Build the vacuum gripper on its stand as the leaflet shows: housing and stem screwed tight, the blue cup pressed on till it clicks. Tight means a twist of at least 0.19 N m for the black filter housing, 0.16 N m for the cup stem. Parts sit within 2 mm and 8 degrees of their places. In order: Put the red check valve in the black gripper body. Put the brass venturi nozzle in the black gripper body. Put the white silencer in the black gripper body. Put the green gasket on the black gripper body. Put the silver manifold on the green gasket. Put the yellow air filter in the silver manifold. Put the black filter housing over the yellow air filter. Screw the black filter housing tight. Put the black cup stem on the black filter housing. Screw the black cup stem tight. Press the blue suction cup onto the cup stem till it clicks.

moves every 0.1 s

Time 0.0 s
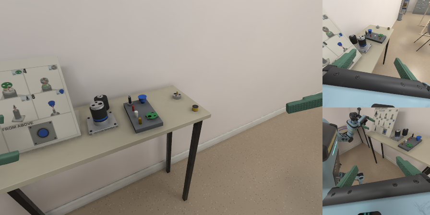C534 R559540296409541511511496599110e647535224 L420555308558538572571521433110e371591219 E491534

hold
R500498500 L500498500
R500493500e500492499 L500493500e496489496
R500487500e500484498 L500487500e494479493
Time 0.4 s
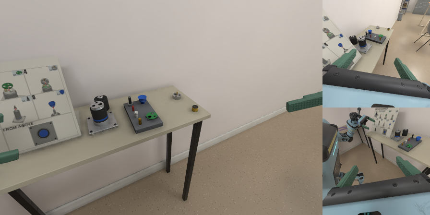C534 R562543296409541511510496599110e650538226 L423558308557538573571521433110e373594218 E491534

R500482499e500479498 L500482499e494474492
R500478499501500500500e500479499 L500478499501500500500e495472494
R500473500e500480500 L500472500e494469497
R500475500e500481501 L500474500e495471498
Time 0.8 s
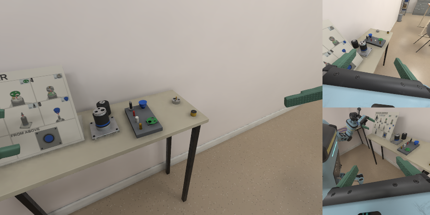C534 R558535296409540512511495599110e646532225 L419550308558537573571522433110e366584216 E491534

R500480500e501482500 L500479500e498476497
R500480500e501482500 L500481500e499477496
R500478500e501481500 L500478500e499475496
R500478499e501480500 L500477499e499474496
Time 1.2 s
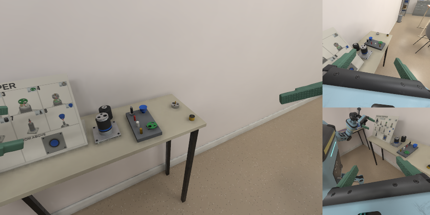C534 R559536294409540512511495599110e647535223 L420551307558537573571522433110e366584214 E491534

R500477499501500500500e501480499 L500477499501500500500e500474496
R500479499e501481499 L500479499e500476495
R500479499e501482500 L499479500e500476496
R500480500e501483500 L499480500e501476496
